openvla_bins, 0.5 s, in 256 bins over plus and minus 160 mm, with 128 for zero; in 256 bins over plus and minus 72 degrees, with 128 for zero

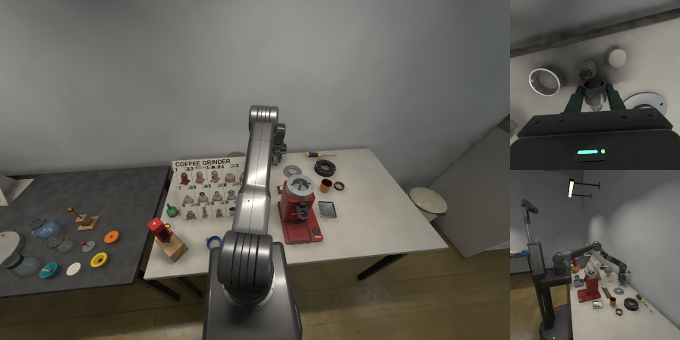R 128 -59 1151, -1 69 72, 100 2 -1, 42. Base. Camera 817, 0 -69 -73

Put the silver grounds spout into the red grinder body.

128 128 128 128 128 128 86 128 128 128
